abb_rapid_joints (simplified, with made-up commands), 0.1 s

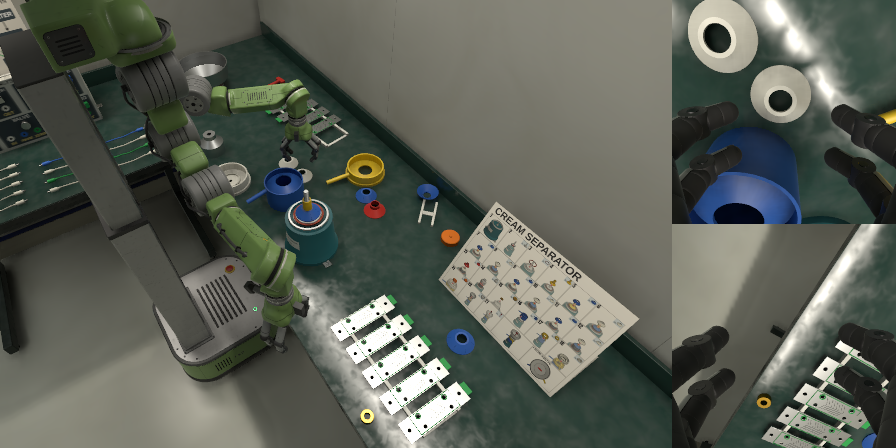R joints 88 -8 66 47 132 132 13, 97 -642 987, 0 0 -100, 86 51 0, 79, tips 19 -47 147, 18 48 147, -18 48 147, -18 -48 147. L joints -29 11 30 52 143 113 -48, 494 -38 881, -1 0 -100, 76 -65 0, 65, tips 18 41 142, 18 -40 142, -18 -40 142, -18 40 142. Torso joints 838. Base. Camera -53 -1101 1919, 35 54 -77, 83 -56 -2
T_ROB_R: MoveAbsJ [88.0,-7.7,65.5,46.7,131.8,131.8,13.2], v10, fine, tool0;
T_ROB_R: g_MoveTo 79.3;
T_ROB_R: Set_thumb [18.6,-47.4,146.5];
T_ROB_R: Set_index [18.4,47.8,146.7];
T_ROB_R: Set_middle [-18.4,48.0,146.5];
T_ROB_R: Set_ring [-18.4,-48.0,146.6];
T_ROB_L: MoveAbsJ [-29.4,11.0,29.7,52.0,143.1,113.4,-48.1], v10, fine, tool0;
T_ROB_L: g_MoveTo 64.7;
T_ROB_L: Set_thumb [18.3,40.6,141.7];
T_ROB_L: Set_index [18.4,-40.1,142.1];
T_ROB_L: Set_middle [-18.4,-40.4,141.9];
T_ROB_L: Set_ring [-18.4,40.1,142.0];
Set_torso [837.8];
Set_base [0.0,0.0,0.0];

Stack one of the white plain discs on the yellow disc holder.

T_ROB_R: g_MoveTo 78.6;
T_ROB_R: Set_thumb [18.6,-47.2,146.5];
T_ROB_R: Set_index [18.4,47.7,146.8];
T_ROB_R: Set_middle [-18.4,47.7,146.5];
T_ROB_R: Set_ring [-18.4,-47.7,146.6];
T_ROB_L: MoveAbsJ [-29.4,13.1,24.9,50.1,146.6,106.4,-44.5], v200, fine, tool0;
T_ROB_L: Set_thumb [18.3,40.8,141.7];
T_ROB_L: Set_index [18.4,-40.2,142.1];
T_ROB_L: Set_middle [-18.4,-40.1,142.1];
T_ROB_L: Set_ring [-18.4,40.2,141.9];
